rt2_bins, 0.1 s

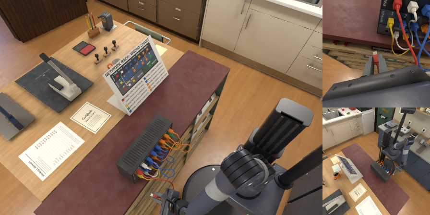R 374 -318 912, 2 -76 -65, -90 -30 32, 15. Base. Camera 574 -153 2005, -47 -33 -82, -58 82 0

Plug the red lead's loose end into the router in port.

0 128 125 130 128 117 119 255 128 128 128
